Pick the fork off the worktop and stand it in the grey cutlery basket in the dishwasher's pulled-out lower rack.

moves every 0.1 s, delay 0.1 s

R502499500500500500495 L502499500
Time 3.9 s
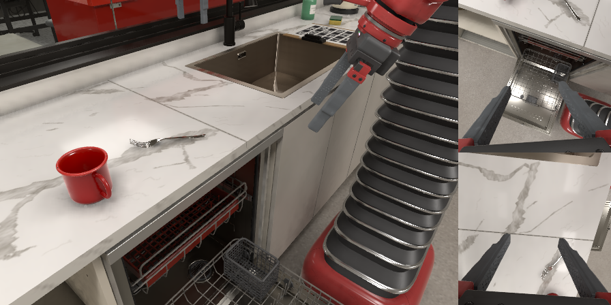C535 R475555489500600500577500436080e519492470 L535564369459590513525497597080e603524379

R498504496504501500500
R493512490509502501494
R485522482516503503500
R477530476522505507495
R470535470524507512500e503542446 Le500500498
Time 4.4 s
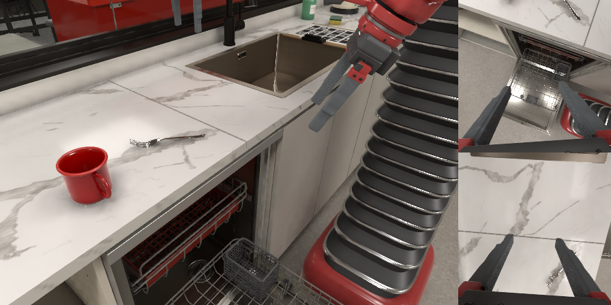C535 R471561485499599514575510434065e518497463 L535564369459590513525497597080e603524379

R467535466522508518495e509543447 Le500500498
R468533461515507523500
R472533458508506525495
R480534453500505526500
R489536450492505525495
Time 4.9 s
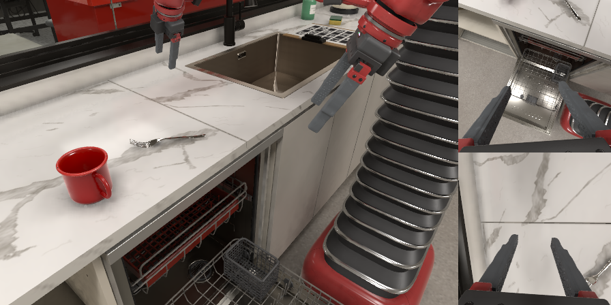C535 R455579465473587540555548432055e523521439 L535564369459590513525497597080e603524379

R496529461488505521500e531533492
R501517474489504514500e521535508
R503507484491502509500e510537522
R505507486493500505500e503536529
R507510486493499503500e499529529 L501499501
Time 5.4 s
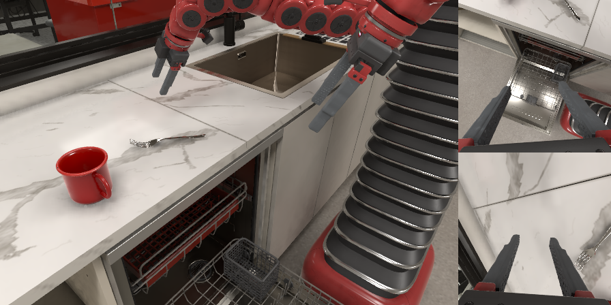C535 R454588452455585529540548422050e533537443 L535564369459590513525497597080e603524379

R508512488493500502500e499523527
R508511489493501502500e499518523
R508509489492501503500e500513520
R509509487490501503495e500513524
R517514480483503503500e501516537
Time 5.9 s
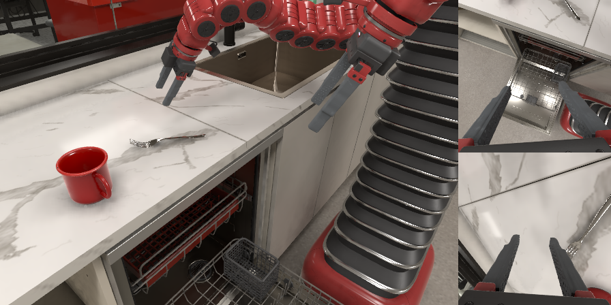C535 R456593447452585521538542417050e533544453 L535564369459590513525497597080e603524379

R526519474477504503490
R534524473475504501500e506524549 Le500501498
R536524475475503498495e507529541 Le501501498
R532518479478503496500e507528530
R525512484482502496500
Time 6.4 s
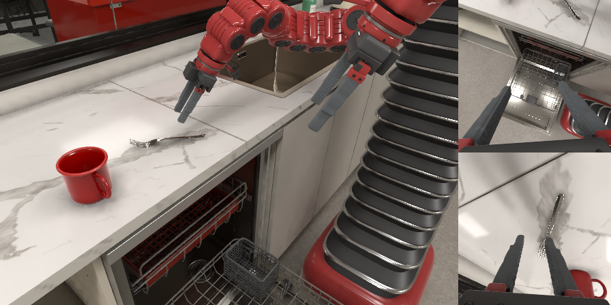C535 R469603435450586496531513406035e536554472 L535564369459590513525497597080e603524379

R516507490489501497500
hold
hold
R500498501499500500500 L502499500
hold
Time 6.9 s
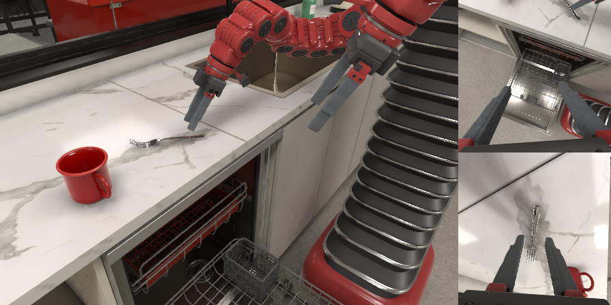C535 R474605432452587485530500405035e538560478 L535564369459590513525497597080e603524379

R501498501500500500494
R500502500
R498507500
R497513499
R496516498 L501499501
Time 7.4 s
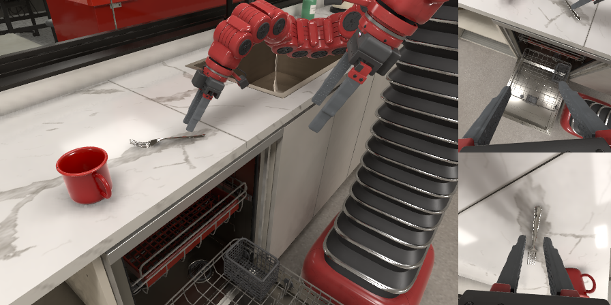C535 R473608432453587485530500405029e538560478 L535564369459590513525497597080e603524379

R497516499
R498512499
R499508500
R500504500
R501501500
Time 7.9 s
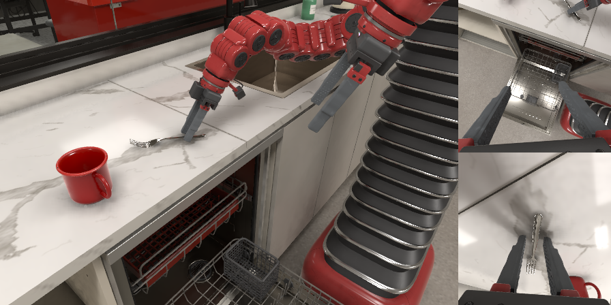C535 R471614431453587485530500405029e539564476 L535564369459590513525497597080e603524379

hold
R502499500500500500471
hold
hold
hold
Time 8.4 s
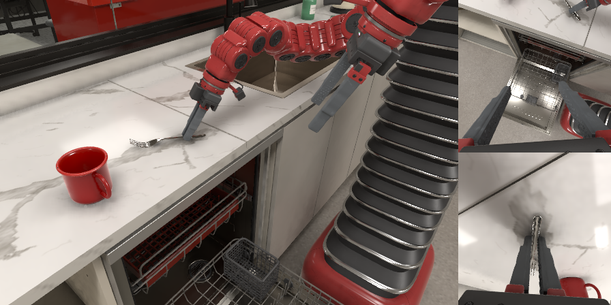C535 R472615431453587485530500405009e539564476 L535564369459590513525497597080e603524379

R501498500
R501494501
R502488501
R504477501
R505468502
R504472502
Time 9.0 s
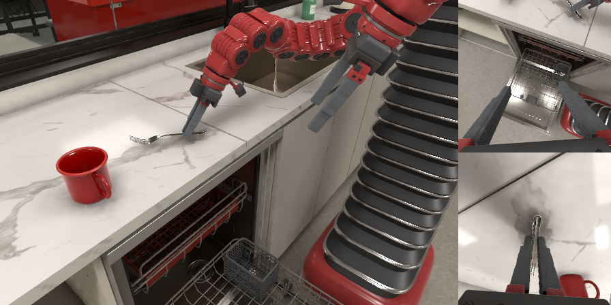C535 R472611431452587485530500405009e538563477 L535564369459590513525497597080e603524379

R503484501
R502495500
hold
hold
hold
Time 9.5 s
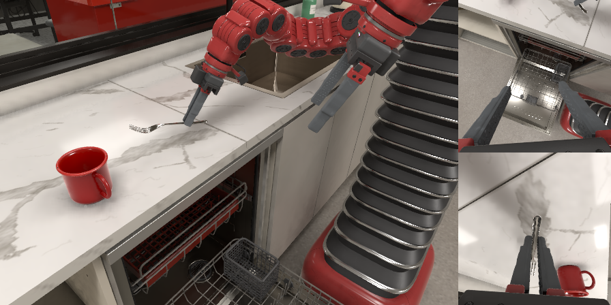C535 R473604432453587485530500405009e537559477 L535564369459590513525497597080e603524379

hold
hold
R502497500
hold
hold
R502498501
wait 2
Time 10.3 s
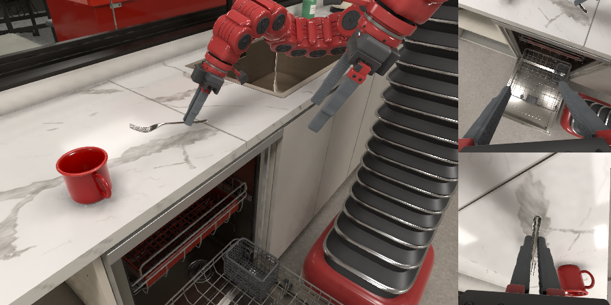C535 R473604432453587485530500405009e537559478 L535564369459590513525497597080e603524379

R503497495500493505500
R505495490500486511500
R509493484501477518500e518515519
R512491481501471522500e522519524
R515491478502468525500e527524525
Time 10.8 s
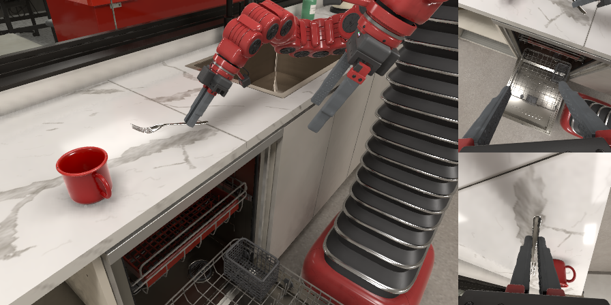C535 R475602427443579476548508413009e541561482 L535564369459590513525497597080e603524379

R517491478502468527500e528522526
R521493479504470529500e531523524
R523494481505471530500e532526521
R526496483508474532500e532524518
R528498486510476534500e533525516
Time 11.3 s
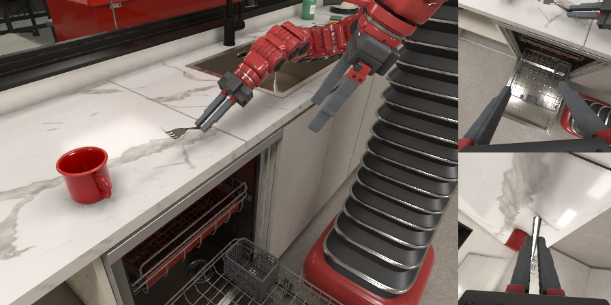C535 R484600418432554450573541446009e554572493 L535564369459590513525497597080e603524379

R531500488512480535500e535525513
R533503491515483535500e537529508
R534505494518488535500e540532502
R534507496520492535500
R534509500523496534500
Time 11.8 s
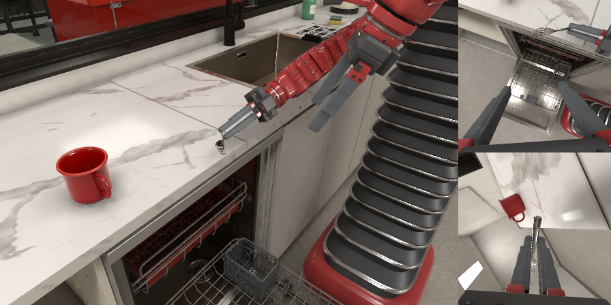C535 R498601413425528440548586480009e571584498 L535564369459590513525497597080e603524379

R533511504526499532500
R532511506528503530500
R532513508530505528500
R532514511532508525500
R530514513534509523500
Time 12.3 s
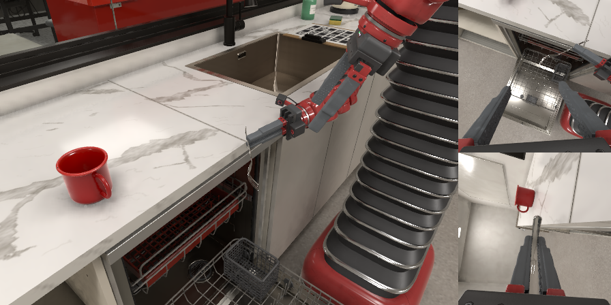C535 R513608415414514451502597524009e594599493 L535564369459590513525497597080e603524379

R529514515535511520500
R528515516536512517500e514509486
R528516517537514512500
R528518519538515509500
R527520520538514505500
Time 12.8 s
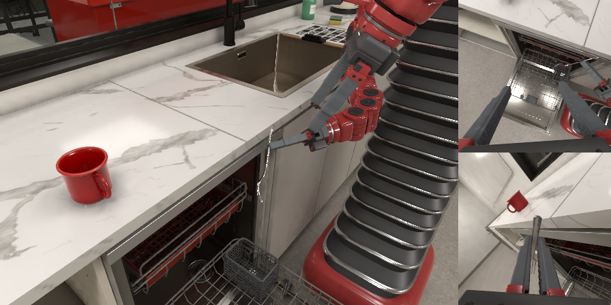C535 R528617423404512477489560579009e604604487 L535564369459590513525497597080e603524379

R526520520538513502500
R523517519535512499500
R519516518530510497500
R515513514523508496500
R510509510516506496500
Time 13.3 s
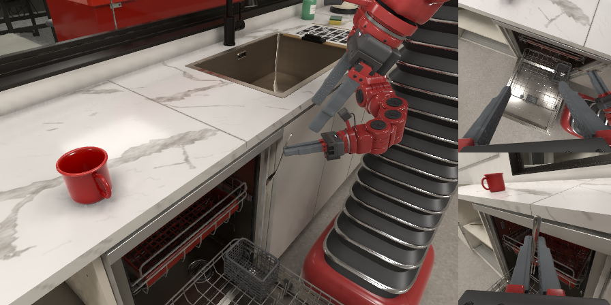C535 R538626431402520501503511599009e613605479 L535564369459590513525497597080e603524379

R505504506509504497500
hold
hold
hold
hold
hold
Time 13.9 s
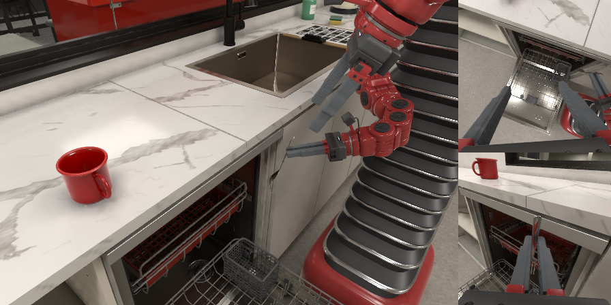C535 R539627433403522506507503600009e614605477 L535564369459590513525497597080e603524379

hold
R500499501
hold
R500499501
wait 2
R501500501
R501502501e501504499 L501502501e500504500
R501507500e501508499 L501507501e500509500
R500512500e501513499 L501512501e500514499
R500516500e500518499 L501516501e500518499
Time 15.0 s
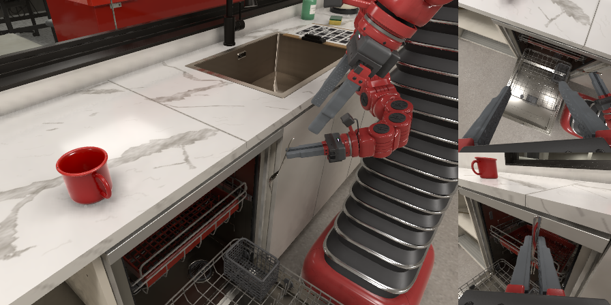C535 R539629433403522506507503600009e614608477 L535566369459590513525497597080e603527379

R500520501e500522500 L501521501e500522499
R501524501e500525499 L502525501e500526500
R501528500e500526499 L502528500e500528501
R501529500e499526498 L501528500e500528501
R501526500e499525499 L501526501e500526500
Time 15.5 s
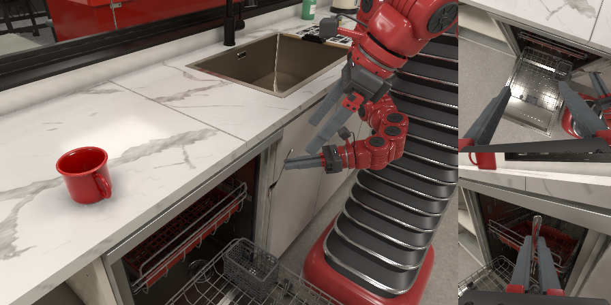C535 R539639433403522506507503600009e614617477 L535576369459590513525497597080e603536379

R501523501e500524500 L501523502e500524499
R501522501e500524500 L501522501e500524499
R501523501e500524499 L501523501e500524499
R501522500e500524499 L501522501e500524499
R500523500e500524499 L501523501e500524499
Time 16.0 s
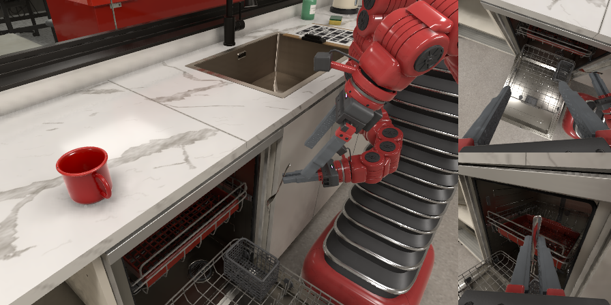C535 R539652433403522506507503600009e614628477 L535588369459590513525497597080e603548380

R500522500e500524499 L501522501e500524499
R500523501e499524499 L501523501e500525499
R501523501e500524500 L501522501e500524499
R501524500e500524499 L501523501e500525499
R501523500e500524499 L501523501e500524499
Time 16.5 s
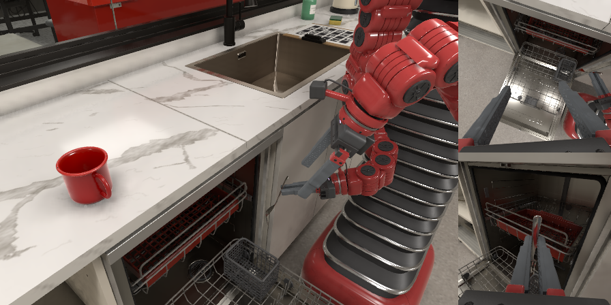C535 R539664433403522506507503600009e614642477 L535600369459590513525497597080e603561380

R501522500e499524499 L501522500e500524499
R501522501e499524500 L501523500e500524499
R500522501e500524500 L501522501e500524499
R500523501e500524499 L501523501e500525499
R500523500e500524499 L501523501e500525499
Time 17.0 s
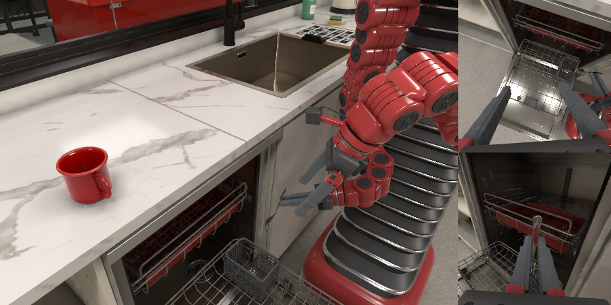C535 R539674433403522506507503600009e614651477 L535611369459590513525497597080e603570380

R501523500e500524499 L501524501e500525499
R501523500e500524499 L501523501e500524499
R501522501e500524500 L501522501e500524499
R500523501e499524500 L501522501e500524499
R500523500e499524499 L501522501e500524499
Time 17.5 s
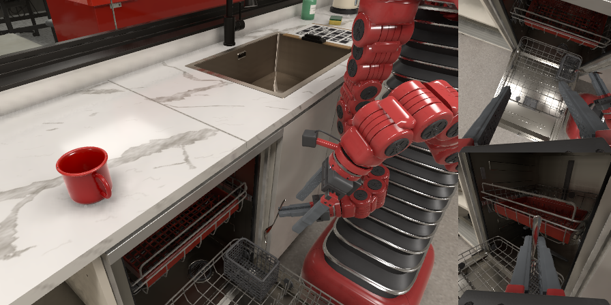C535 R539686433403522506507503600009e614662476 L535622369459590513525497597080e603582380

R501522500e500524499 L501522500e499524499
R501522500e500524499 L501522500e499524499
R501523501e500524500 L500523501e500524499
R500522501e500524500 L500522501e500523499
R500518500e500523500 L501518501e500522498
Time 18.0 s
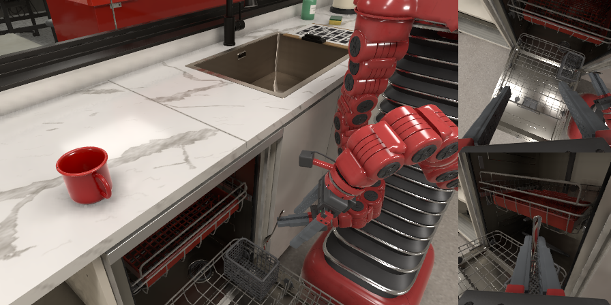C535 R539697433403522506507503600009e614673477 L535633369459590513525497597080e603593380

R500513500e500520500 L501513500e499518497
R501509500e500513500 L501509500e499512498
hold
hold
hold
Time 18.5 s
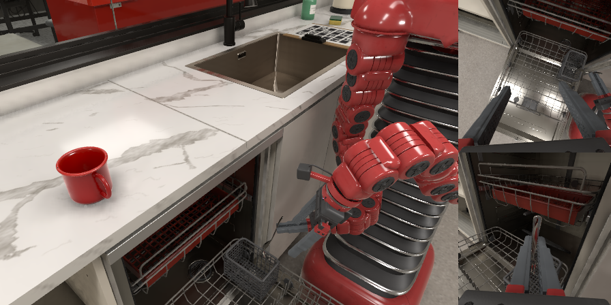C535 R539703433403522506507503600009e614681477 L535639369459590513525497597080e603600379

R500509501
R500520501
R501532501
R502540501
R502544501500499498500
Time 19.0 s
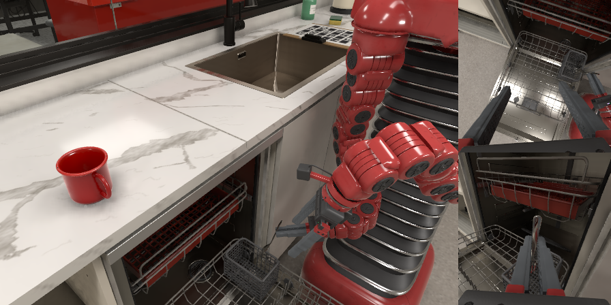C535 R539710433402521507507503600009e614683476 L535639369459590513525497597080e603600379

R503546502500499497500
R504546503
R505545502500500497500
R506539502
R507531502
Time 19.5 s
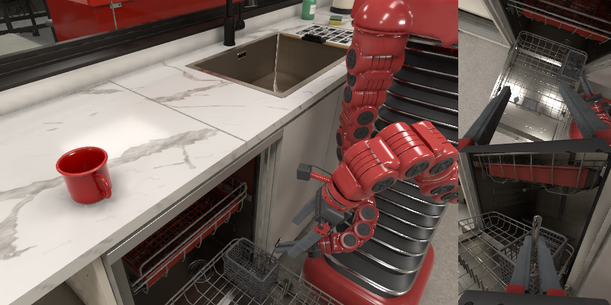C535 R541733434403522506507502600009e614688467 L535640369459590513525497597080e603600379

R508522501
R508515502
R507508501
R506504501
hold
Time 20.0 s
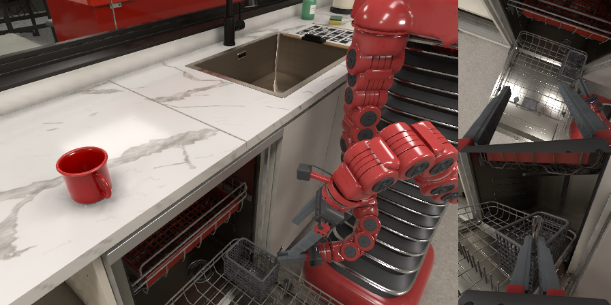C535 R544741434403523506507503600009e615689462 L535639369459590513525497597080e603600379

hold
hold
R500499500500500500500
hold
hold
hold
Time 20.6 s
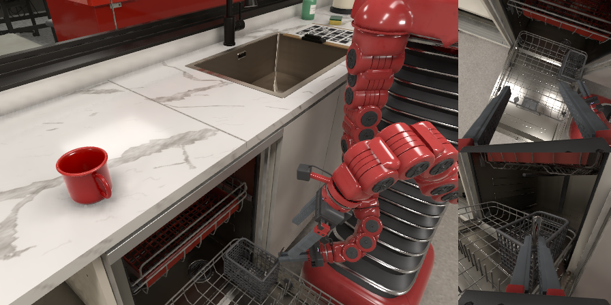C535 R544742434403522506507503600009e616689461 L535640369459590513525497597080e603600379

hold
R500499501500500500516
hold
hold
hold
R502499500
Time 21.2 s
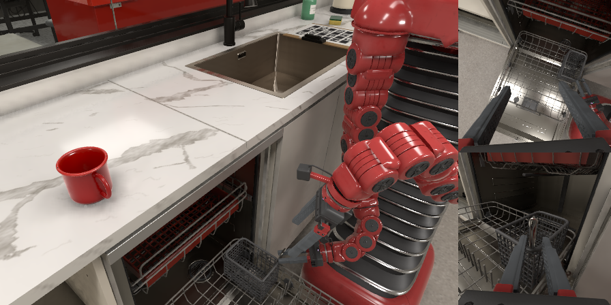C535 R544742434403522506507503600025e616689462 L535640369459590513525497597080e603600379

R507499501500500499500
R513497501500500499510
R521493500
R528486498500500500510
R534475497
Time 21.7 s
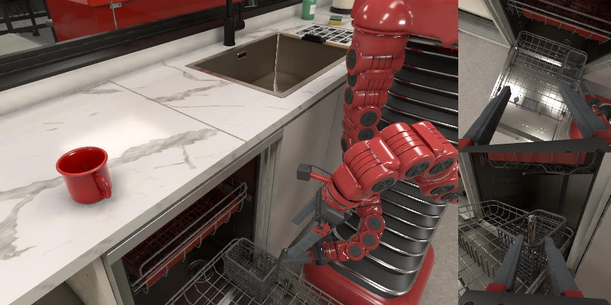C535 R549741434403524506507503600035e619688463 L535640369459590513525497597080e603600379

R536468498499500501510
R530467499
R521472501500501501500
R511481500
hold
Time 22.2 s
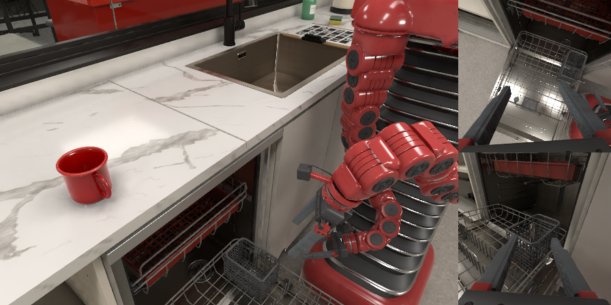C535 R563728433403525506507503600055e628684471 L535640369459590513525497597080e603600379

hold
hold
R500499500500500501500
hold
hold
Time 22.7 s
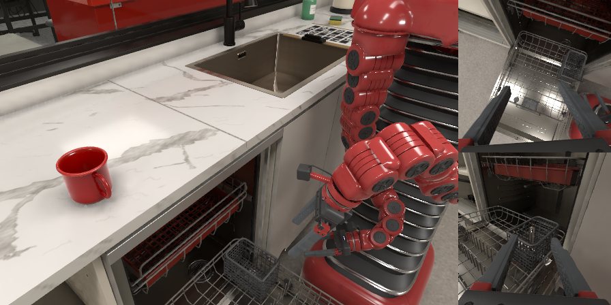C535 R564727433403524506507503600055e628684470 L535640369459590513525497597080e603600379

hold
hold
hold
hold
hold
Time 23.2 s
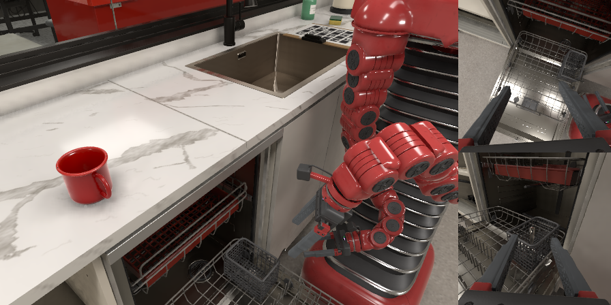C535 R564727433403524506507503600055e628684470 L535640369459590513525497597080e603600379

hold
hold
hold
hold
hold
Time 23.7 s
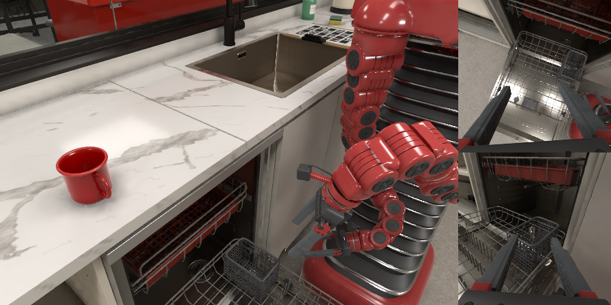C535 R564727433403524506507503600055e628684470 L535640369459590513525497597080e603600379

done
